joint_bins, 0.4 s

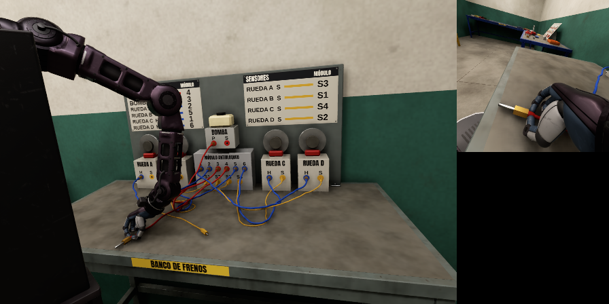R joints 147 119 121 78 -133 -38 -158, 55 -285 0, -8 44 -90, 98 17 0, 1, tips 14 29 91, 17 46 92, 6 38 52, -8 36 47, -18 35 42. Torso joints 937. Base. Camera -701 -34 423, 72 -66 -22, -68 -73 -7

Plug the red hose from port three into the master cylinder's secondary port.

128 128 128 128 128 128 128 12 127 118 131 128 137 132 128 128 128 128 128 128 128 128 128 128 128 128 128
